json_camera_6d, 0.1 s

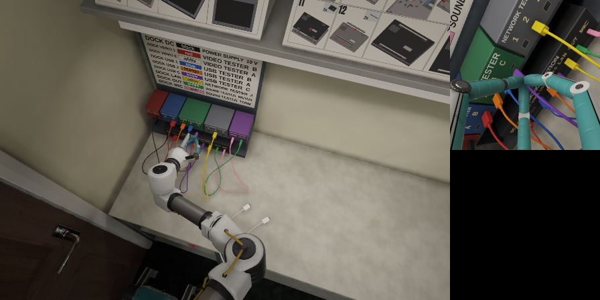R -130 -43 1069, 26 -47 85, -17 84 51, 0, tips 0 -7 199, 5 1 201, -5 2 201. Base. Camera 1097, 1 -47 -88
{"arm": {"position": [-0.130, -0.043, 1.069], "rotation": [0.952, 0.273, -0.141, -0.165, 0.842, 0.513], "gripper": 0.000, "thumb": [0.000, -0.007, 0.199], "index": [0.005, 0.001, 0.201], "middle": [-0.005, 0.002, 0.201]}, "base": [0.000, 0.000, 0.000]}

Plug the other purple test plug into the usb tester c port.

{"arm": {"position": [-0.127, -0.057, 1.082], "rotation": [0.952, 0.273, -0.138, -0.166, 0.841, 0.515], "gripper": 0.000, "thumb": [0.000, -0.005, 0.198], "index": [-0.005, -0.003, 0.197], "middle": [0.005, -0.003, 0.197]}, "base": [0.000, 0.000, 0.000]}
